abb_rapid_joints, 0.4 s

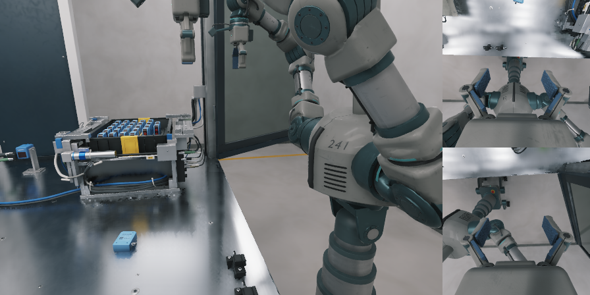R joints 24 141 21 94 -31 115 -160, 265 -361 432, 0 0 -100, 0 -100 0, 96. L joints 154 -2 -113 44 146 -115 48, 453 -5 436, 0 0 -100, 0 -100 0, 96. Torso joints 247. Base. Camera 465 557 413, -14 -95 -28, -99 15 -1
T_ROB_R: MoveAbsJ [24.1,141.4,20.7,93.7,-30.9,115.2,-159.8], vmax, fine, tool0;
T_ROB_R: g_MoveTo 96.0;
T_ROB_L: MoveAbsJ [153.7,-2.0,-112.6,44.3,146.1,-114.7,47.8], vmax, fine, tool0;
T_ROB_L: g_MoveTo 96.0;
Set_torso [246.6];
Set_base [0.0,0.0,0.0];

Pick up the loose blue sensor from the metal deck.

T_ROB_R: MoveAbsJ [24.3,140.7,20.3,93.6,-31.5,115.4,-160.2], vmax, fine, tool0;
T_ROB_L: MoveAbsJ [153.4,-3.0,-112.6,43.3,146.1,-115.0,47.8], vmax, fine, tool0;
Set_base [-0.1,-1.3,0.0];
